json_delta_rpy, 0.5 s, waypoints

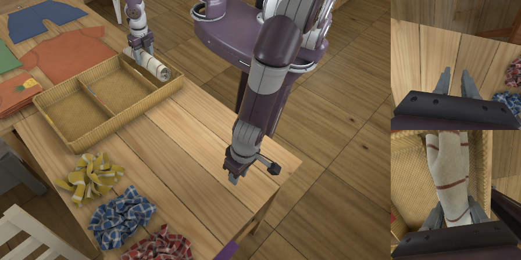R 254 -374 114, 0 0 -100, -100 0 0, 56. L 399 277 122, 1 0 -100, 100 0 1, 28. Base. Camera 743 462 831, -42 -44 -79, -72 69 -1

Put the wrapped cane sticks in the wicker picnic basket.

{"right": {"position": {"x": 0.0, "y": 0.0, "z": -35.0}, "rotation": {"roll": 0.0, "pitch": -0.3, "yaw": 0.1}, "grip": 0.53}, "left": {"position": {"x": 0.0, "y": 0.5, "z": -0.8}, "rotation": {"roll": -0.1, "pitch": 0.0, "yaw": 0.0}}, "base": {"forward": 0.4, "left": 0.0, "turn_left": 0.0}}
